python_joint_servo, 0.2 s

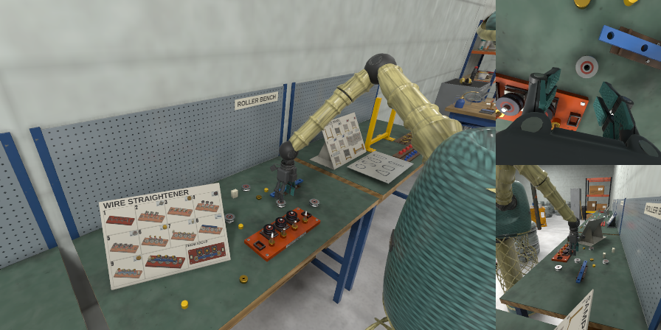R joints 133 50 12 113 -76 -43 59, 622 -440 86, -1 0 -100, -35 -94 0, 70. Torso joints 775. Base. Camera 290 603 808, 41 -79 -46, -88 -47 2
arm.servo_j([2.315, 0.878, 0.205, 1.976, -1.332, -0.752, 1.023])
arm.gripper.move(0.070)
torso.move(0.775)
base.move(0.000, 0.000, 0.000)

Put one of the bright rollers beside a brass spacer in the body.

arm.servo_j([2.263, 0.877, 0.213, 1.921, -1.330, -0.731, 0.990])
